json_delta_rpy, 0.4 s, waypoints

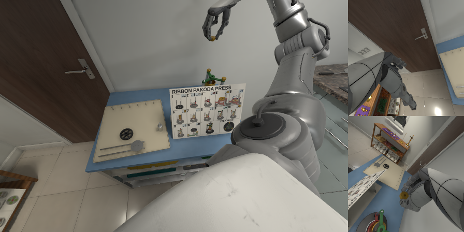R 539 -568 454, 1 2 -100, 48 88 2, 20, tips 16 32 134, 26 68 136, 7 69 135, -11 46 60. L 583 313 465, 0 0 -100, -100 0 0, 104, tips 9 10 133, 25 -112 135, 7 -113 135, -11 -113 131. Base. Head -35 50. Camera 118 -45 640, 52 -37 -77, -57 -82 0

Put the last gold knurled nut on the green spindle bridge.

{"right": {"position": {"x": -0.9, "y": -9.5, "z": -163.4}, "rotation": {"roll": -0.9, "pitch": 0.6, "yaw": 0.9}, "grip": 0.05, "thumb": {"thumb_x": -0.5, "thumb_y": 10.0, "thumb_z": -2.9}, "index": {"index_x": -0.8, "index_y": -4.8, "index_z": -2.2}, "middle": {"middle_x": -0.2, "middle_y": -4.1, "middle_z": -1.9}, "ring": {"ring_x": 0.0, "ring_y": -0.6, "ring_z": 0.2}}, "left": {"position": {"x": -0.6, "y": -0.5, "z": 0.4}, "rotation": {"roll": 0.1, "pitch": 0.1, "yaw": 0.0}}, "base": {"forward": 0.0, "left": 0.1, "turn_left": 0.0}, "head": {"pan": 0.1, "tilt": 0.0}}
